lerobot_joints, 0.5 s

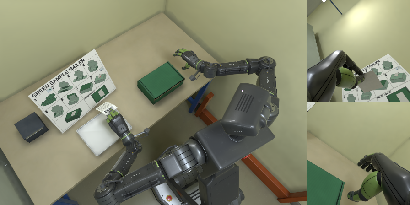R joints 77 50 -90 119 10 -58 82, 558 -125 205, 51 11 -85, 83 18 52, 75, tips 15 3 124, 21 93 126, 4 92 125, -13 90 121, -27 92 108. L joints 8 80 -57 126 -70 -78 129, 438 363 204, 93 15 -34, -33 -9 -94, 0, tips 15 -39 124, 17 -51 125, 6 -44 66, -10 -41 59, -22 -40 53. Torso joints 439. Base. Camera -40 476 1280, 35 -28 -89, -47 -88 8
{"right_j1.pos": 76.6, "right_j2.pos": 49.6, "right_j3.pos": -89.9, "right_j4.pos": 119.0, "right_j5.pos": 10.1, "right_j6.pos": -58.4, "right_j7.pos": 81.7, "right_grip.pos": 78, "right_thumb_x.pos": 14.6, "right_thumb_y.pos": 2.6, "right_thumb_z.pos": 124.3, "right_index_x.pos": 20.8, "right_index_y.pos": 93.1, "right_index_z.pos": 125.6, "right_middle_x.pos": 4.3, "right_middle_y.pos": 92.1, "right_middle_z.pos": 125.1, "right_ring_x.pos": -12.7, "right_ring_y.pos": 89.9, "right_ring_z.pos": 121.3, "right_little_x.pos": -26.7, "right_little_y.pos": 91.7, "right_little_z.pos": 108.2, "left_j1.pos": 7.7, "left_j2.pos": 80.4, "left_j3.pos": -56.6, "left_j4.pos": 126.4, "left_j5.pos": -70.2, "left_j6.pos": -77.6, "left_j7.pos": 129.1, "left_grip.pos": 0, "left_thumb_x.pos": 15.3, "left_thumb_y.pos": -39.2, "left_thumb_z.pos": 124.4, "left_index_x.pos": 16.7, "left_index_y.pos": -50.6, "left_index_z.pos": 125.4, "left_middle_x.pos": 6.3, "left_middle_y.pos": -44.5, "left_middle_z.pos": 66.4, "left_ring_x.pos": -9.6, "left_ring_y.pos": -41.4, "left_ring_z.pos": 59.3, "left_little_x.pos": -21.6, "left_little_y.pos": -40.4, "left_little_z.pos": 53.4, "t1.pos": 438.7, "forward.pos": 0.0, "left.pos": 0.0, "turn_left.pos": 0.0}

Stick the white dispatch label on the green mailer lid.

{"right_j1.pos": 81.3, "right_j2.pos": 46.3, "right_j3.pos": -90.2, "right_j4.pos": 109.4, "right_j5.pos": 31.5, "right_j6.pos": -52.1, "right_j7.pos": 74.2, "right_grip.pos": 60, "right_thumb_x.pos": 14.7, "right_thumb_y.pos": 12.1, "right_thumb_z.pos": 124.3, "right_index_x.pos": 20.7, "right_index_y.pos": 85.1, "right_index_z.pos": 125.6, "right_middle_x.pos": 4.4, "right_middle_y.pos": 82.3, "right_middle_z.pos": 125.1, "right_ring_x.pos": -12.7, "right_ring_y.pos": 79.6, "right_ring_z.pos": 121.3, "right_little_x.pos": -27.8, "right_little_y.pos": 86.3, "right_little_z.pos": 109.2, "left_j1.pos": 15.8, "left_j2.pos": 55.7, "left_j3.pos": -58.6, "left_j4.pos": 127.5, "left_j5.pos": -69.1, "left_j6.pos": -75.1, "left_j7.pos": 105.2, "left_grip.pos": 0, "left_thumb_x.pos": 15.9, "left_thumb_y.pos": -44.7, "left_thumb_z.pos": 122.4, "left_index_x.pos": 17.5, "left_index_y.pos": -46.2, "left_index_z.pos": 123.9, "left_middle_x.pos": 6.3, "left_middle_y.pos": -44.5, "left_middle_z.pos": 66.4, "left_ring_x.pos": -9.7, "left_ring_y.pos": -41.5, "left_ring_z.pos": 59.2, "left_little_x.pos": -21.4, "left_little_y.pos": -40.4, "left_little_z.pos": 53.3, "t1.pos": 438.7, "forward.pos": 0.0, "left.pos": 0.1, "turn_left.pos": 0.0}
